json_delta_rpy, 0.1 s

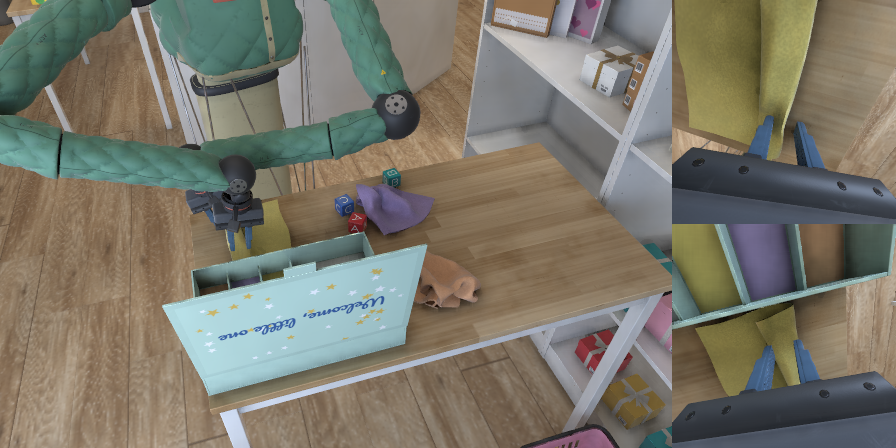R 558 -207 58, -2 -12 -99, -15 -98 12, 28. L 412 -215 17, 3 19 -98, -15 -97 -19, 30. Base. Camera 1492 -335 962, -67 28 -68, 42 91 -4

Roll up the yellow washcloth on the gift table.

{"right": {"position": {"x": -1.7, "y": -7.8, "z": 0.5}, "rotation": {"roll": 3.3, "pitch": -0.1, "yaw": 0.1}, "grip": 0.31}}
